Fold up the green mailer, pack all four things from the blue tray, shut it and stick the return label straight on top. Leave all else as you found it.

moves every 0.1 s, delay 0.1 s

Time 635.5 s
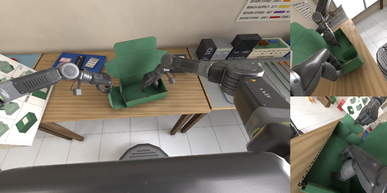C559 R508654354500600500402500478038t515510625i515581625m506544573r490541565l479539558e581579313 L456634341497600499405497468000t515469623i518457623m506454562r490458556l478458551e380567280 E497558

L523487509493500519500
L524488509494500519500
L527490510494500519500e539482540
L528492511494500518500e543483538
L531493512495500515500e546487535
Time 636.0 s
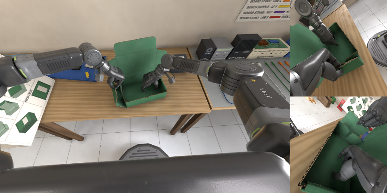C559 R508654354500600500402500478038t515510625i515581625m506544573r490541565l479539558e581579313 L467630344467594489412465469000t515469623i518457623m506454562r490458556l478458551e396558299 E497558

L534495512496500511500e546492530
L535497513498500507500
L532500512499500503500
L521501509i504517491r500499500
hold
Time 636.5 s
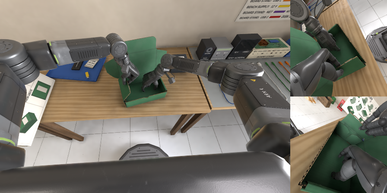C559 R508654354500600500402500478037t515511625i515582625m506544573r490541565l479539558e581579313 L479628348458590486415456470000t515469623i518456623m506454562r490457556l478458551e414557309 E497558

hold
hold
L500500501500500500500
hold
Lt502481494i504518490
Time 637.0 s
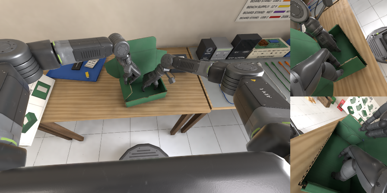C559 R508654354500600500402500478038t515510625i515581625m506544573r490541565l479539558e581579313 L480629348458590486415456470000t515469623i518456623m506454562r490457556l478458551e414557309 E497558

hold
L500500501500500500500
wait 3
Lt501486496i502513494
Lt500496499i500504498
Lt500501500i500499500
Lt500501500
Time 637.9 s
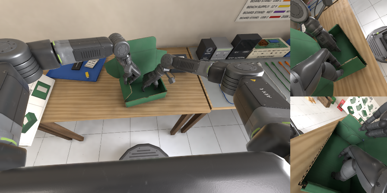C559 R508654354500600500402500478038t515510625i515582625m506544573r490541565l479539558e581579313 L480628348458590487416456470000t515471624i518456623m506454562r490457556l478458551e414556309 E497558

Lt500500499i499497501
Lt500500499i499496501
Lt500504500i498488502m500501502r500501502l500501501
Lt500510500i497474501m500501506r500502504l500501503
Lt500516500i498473501r500503505l501502506
